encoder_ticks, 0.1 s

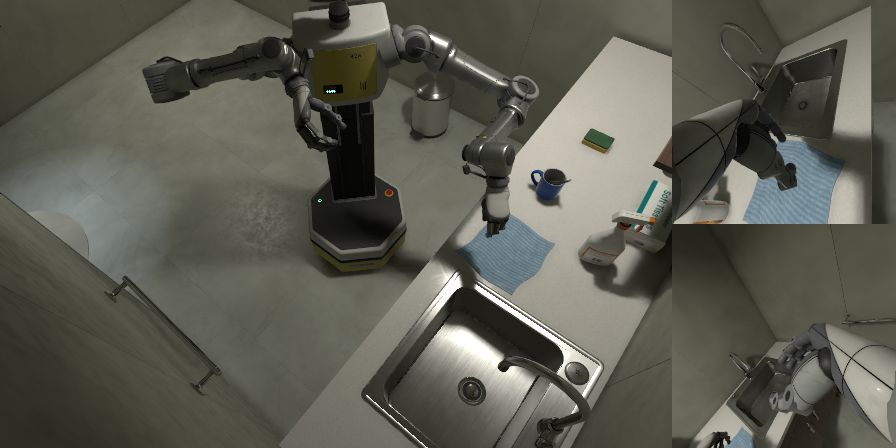R joints 101 70 -55 128 -114 73 -39, 533 -44 542, 40 77 -50, 88 -47 0, 48, tips 13 19 134, 25 83 135, 6 83 135, -11 84 131. L joints 30 65 -28 114 47 -72 43, 646 388 174, 0 0 -100, -100 4 0, 23, tips 15 -25 130, 17 -81 133, 6 -47 96, -11 -41 81. Torso joints 856. Camera 1324 -28 1404, -52 -4 -86, 7 99 -9
3202,2848,1418,3508,748,2876,1603,48,13,19,134,25,83,135,6,83,135,-11,84,131,2384,2783,1728,3350,2588,1229,2539,23,15,-25,130,17,-81,133,6,-47,96,-11,-41,81,856

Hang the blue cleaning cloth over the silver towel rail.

3202,2848,1418,3509,748,2876,1603,48,13,18,134,25,83,135,6,83,135,-11,84,131,2384,2783,1728,3351,2588,1229,2540,96,9,9,133,21,-111,135,6,-109,135,-13,-103,132,856
